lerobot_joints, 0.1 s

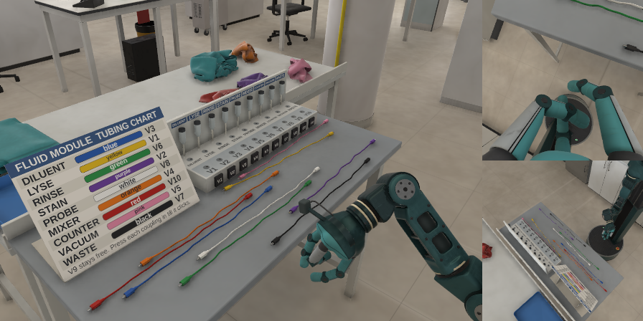R joints -20 -3 135 55 -91 116, 349 238 989, 27 40 -88, 21 -91 -35, 28, tips 0 30 107, 16 9 153, -16 9 153. Torso joints 724. Base. Camera -72 649 1625, 72 -43 -54, -51 -86 0
{"j1.pos": -20.1, "j2.pos": -2.7, "j3.pos": 134.9, "j4.pos": 54.6, "j5.pos": -91.3, "j6.pos": 116.2, "grip.pos": 19, "thumb_x.pos": 0.0, "thumb_y.pos": 29.6, "thumb_z.pos": 106.6, "index_x.pos": 16.0, "index_y.pos": 9.2, "index_z.pos": 152.5, "middle_x.pos": -16.0, "middle_y.pos": 9.2, "middle_z.pos": 152.5, "t1.pos": 724.3, "forward.pos": 0.0, "left.pos": 0.0, "turn_left.pos": 0.0}

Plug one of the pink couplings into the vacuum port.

{"j1.pos": -19.7, "j2.pos": -2.2, "j3.pos": 134.2, "j4.pos": 54.9, "j5.pos": -91.4, "j6.pos": 115.9, "grip.pos": 18, "thumb_x.pos": 0.0, "thumb_y.pos": 29.7, "thumb_z.pos": 105.9, "index_x.pos": 16.2, "index_y.pos": 9.2, "index_z.pos": 152.9, "middle_x.pos": -16.2, "middle_y.pos": 9.2, "middle_z.pos": 152.9, "t1.pos": 724.3, "forward.pos": 9.5, "left.pos": 0.0, "turn_left.pos": -0.5}
